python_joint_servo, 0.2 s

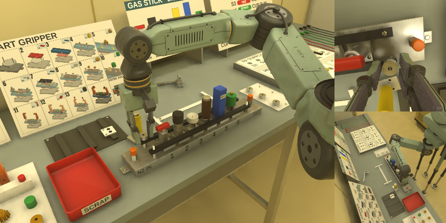R joints 34 108 -82 113 110 -90 90, 620 187 76, 0 0 -100, 17 98 0, 28. Torso joints 614. Base. Camera 96 460 526, 69 -47 -55, -58 -81 -4
arm.servo_j([0.596, 1.893, -1.432, 1.977, 1.918, -1.569, 1.578])
arm.gripper.move(0.028)
torso.move(0.614)
base.move(0.000, 0.000, 0.000)

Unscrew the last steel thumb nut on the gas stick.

arm.servo_j([0.598, 1.896, -1.432, 1.977, 1.921, -1.564, 2.086])
